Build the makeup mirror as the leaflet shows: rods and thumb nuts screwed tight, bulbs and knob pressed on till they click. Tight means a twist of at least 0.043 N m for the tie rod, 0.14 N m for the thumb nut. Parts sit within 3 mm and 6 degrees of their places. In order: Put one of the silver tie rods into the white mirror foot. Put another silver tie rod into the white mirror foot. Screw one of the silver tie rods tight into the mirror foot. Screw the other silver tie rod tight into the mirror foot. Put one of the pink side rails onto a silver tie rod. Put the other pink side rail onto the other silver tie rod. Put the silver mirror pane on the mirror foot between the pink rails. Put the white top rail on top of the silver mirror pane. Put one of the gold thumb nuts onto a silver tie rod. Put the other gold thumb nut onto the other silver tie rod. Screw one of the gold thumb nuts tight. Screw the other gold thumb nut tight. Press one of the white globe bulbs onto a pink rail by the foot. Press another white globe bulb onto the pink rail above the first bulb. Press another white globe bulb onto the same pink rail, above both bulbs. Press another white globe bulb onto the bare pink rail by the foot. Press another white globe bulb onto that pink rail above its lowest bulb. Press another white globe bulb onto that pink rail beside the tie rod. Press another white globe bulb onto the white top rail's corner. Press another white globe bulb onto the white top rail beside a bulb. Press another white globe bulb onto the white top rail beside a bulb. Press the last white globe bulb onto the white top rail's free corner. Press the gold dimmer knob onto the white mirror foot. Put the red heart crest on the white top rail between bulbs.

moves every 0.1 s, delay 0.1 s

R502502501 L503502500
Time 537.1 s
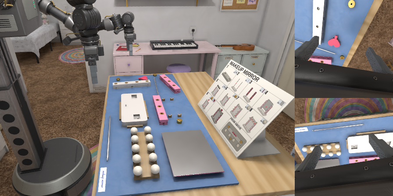C529 R448578434500600500477500597110e412476402 L470595582500600500478500597110e399560589

R502503500 L504504501
R502510500e487508489 L503510501e493517499
R502518500e487516489 L503519501e493526499
R502525500e488522489 L503526500e493532499
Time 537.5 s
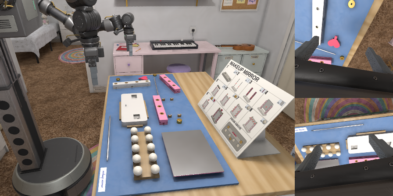C529 R448580434501600500477500597110e413477402 L470597582500600500477500597110e399561589

R503528500e489523490 L504529500e493532499
R502527500e489523490 L503528500e493532499
R501523500e488521489 L503524501e493531499
R501522500e487520489 L503522501e494530499
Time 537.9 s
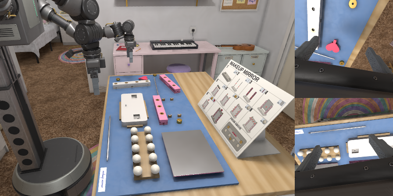C529 R448591434500600500477500597110e413487403 L471608582500600500477500597110e398571589

R501523500e488521490 L503523500e494530499
R502523500e488521490 L503524500e494530499
R502521500e487520490 L503522500e494530499
R502515500e485517489 L503516500e495528499
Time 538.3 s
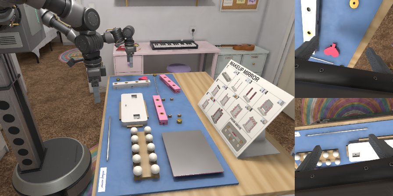C529 R448599434500600500477500597110e413496402 L470617582500600500477500597110e398580589

R501508500 L503508500
hold
hold
R502502500
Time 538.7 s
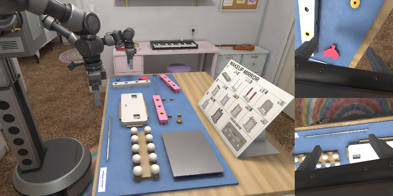C529 R448602434500600500477500597110e412500402 L471619581500600500477500597110e399585589

hold
L503503501
hold
R501501499
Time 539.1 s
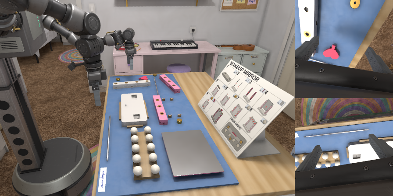C529 R448602434500600500477500597110e412500402 L471619582500600500477500597110e399585589

R501500497
R501499495
R501498493500499500500
R500498491e481496486
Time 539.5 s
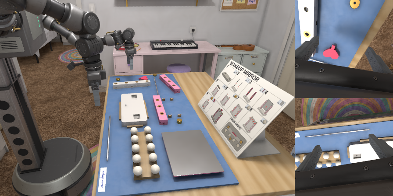C529 R448601433501600500477500597110e411500401 L470619582500600500477500597110e398585589

R499497489499499499500e478495484
R498496487e476496483
R497496486500499499500e474498482
R497496485e473498481
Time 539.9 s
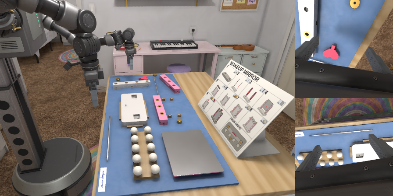C529 R446599428502600500475501597110e408499399 L470619582500600500477500597110e398585589

R496496485500499499500e472498481
R495496485501498499500e470501480
R494497485e469504479
R493498485501498500500e468505479
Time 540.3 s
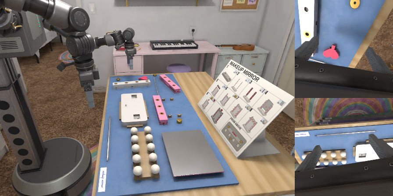C529 R444597422504600501473500596110e401497395 L471619582500600500477500597110e399585589

R492499486502497500500e468506480
R492501488503496499500e465507479
R492502490503496499500e466509480
R492504493503496499500e467510481
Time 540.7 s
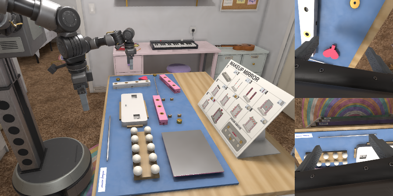C529 R440596416505600505468497595110e393499389 L471619582500600500477500597110e399585589

R492505496504495500500e470513483
R493507499505493500500
R494509503505492499500
R495510507506491499500e475519486
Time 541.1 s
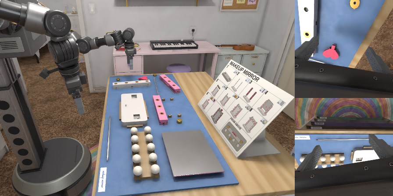C529 R435598414505599512460491591110e386504384 L470619582500600500477500597110e399585589

R497511511507490499500e477527486
R498511514507489498500e477531487
R499512517507488498500e484522493
R501511521507486498500e489509496
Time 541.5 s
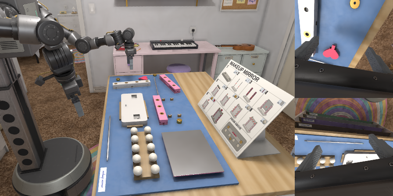C529 R431602418504597523447483583110e379519378 L470619581500600500477500597110e399585589

R502509523507486498500e493498499
R502508526507484497500e494498498
R502507528507483497500e497499499
R504506529507482496500e500501500
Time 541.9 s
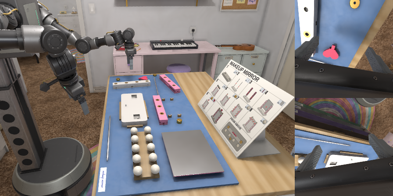C529 R430605428501594533430477567110e379529378 L470619582500600500477500597110e399585589

R505506529507481496500e501503501
R507503530506480495500e504502501
R508500531505480494500e507500502
R508498530504479494500e510497503
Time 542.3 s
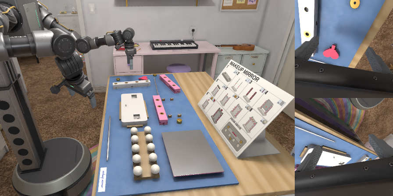C529 R431607440497591541413477543110e385536380 L471619582500600500477500597110e398585589

R508497529503478494500e512493504
R508495526503478494500e512490504
R507494524502478493500e512490504
R507492521501479493500e511490504
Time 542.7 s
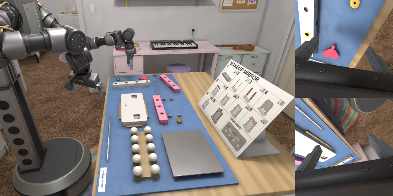C529 R434604452492589544402484513110e394537384 L470619582500600500477500597110e398585589

R507490519499479493500e513486505
R508489516498479493500e513484506
R509488513498479493500e510481506
R509488510497481493500e508480505
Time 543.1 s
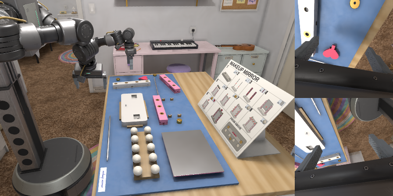C529 R436600459488591540402495483110e404533390 L471619582500600500477500597110e399585589

R508487507496481493500e507478505
R508486504496482494500e505476505
R508485501495483494500e503475505
R509485498494485494500e500475502
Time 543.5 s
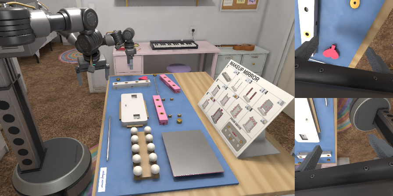C529 R439594462488594532410502457110e411524395 L470619582500600500477500597110e398585589

R508485497494486494500e498473503
R508485495494486494500e496474502
R508484494494487495500e495476501
R507485493494489496500e493476500
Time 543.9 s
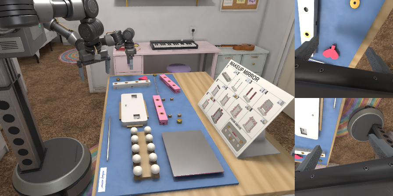C529 R442587460491597521421506439110e414514399 L470619582500600500477500597110e399585589

R507485491494490496500e491475500
R507486491494491496500e490477499
R506486491494492496500e489479498
R505487491494493497500e488480497
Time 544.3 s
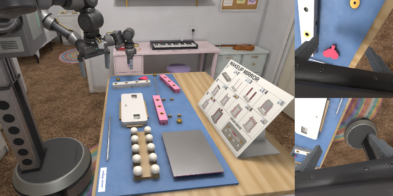C529 R444580456494599512430505428110e414504402 L470619582500600500477500597110e398585589

R505488491495494497500e487483496
R504489492495495498500e487484496
R504490492496496498500e487486495
R503492493496497498500e487488494
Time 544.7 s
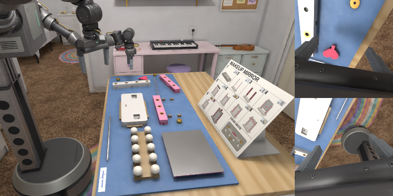C529 R445575453498600505437502423110e413497404 L470619582500600500477500597110e398585589

R503494495497497499500e487490493
R503495496498498499500e488492494
R503496497498499499500e488494493
R502499498499499500500
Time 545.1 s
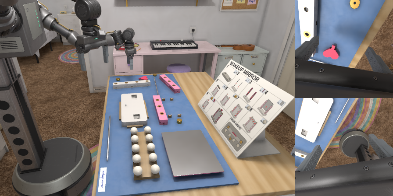C529 R446572450500600501440501420110e411493405 L470619582500600500477500597110e398585589

hold
hold
R502501501
hold
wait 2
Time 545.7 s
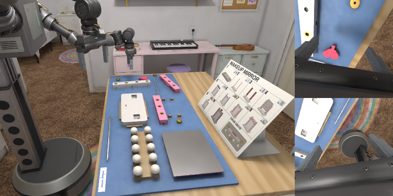C529 R446571450500600500440500420110e411492405 L470619582500600500477500597110e398585589

hold
R503502501
hold
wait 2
R504512497500504500460
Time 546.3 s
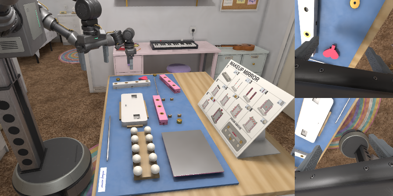C529 R446572450500600500440500420110e411492405 L471619582500600500477500597110e398585589

R506525492500508500460
R509540487500513500460
R511549484500517500460e496524485
R511554483500519500460e497527486
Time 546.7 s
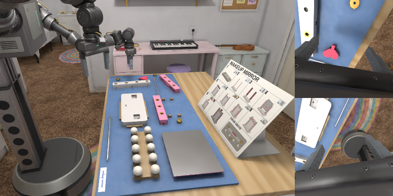C529 R447580447500600500432500426089e413498404 L470619582500600500477500597110e398585589

R511556482500519500466e496533484
R510556483500519500500e496536485
R510556484500520500500e495539485
R510556485500520499500e493540485
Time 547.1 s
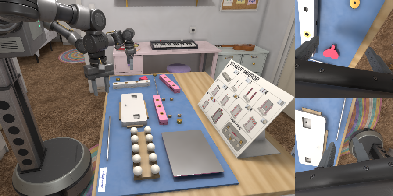C529 R451603440499600500415500447040e416510402 L470619582500600500477500597110e398585589

R510556485500519499500e493537488
R509555484500519499500e492536490
R509551485500518500500e494530493
R508540488500514500500
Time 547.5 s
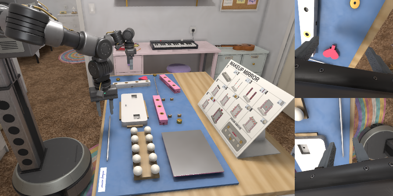C529 R455625434500600500404500472040e418527401 L470619582500600500477500597110e399585589

R507528492500510499500
R504515496
hold
hold
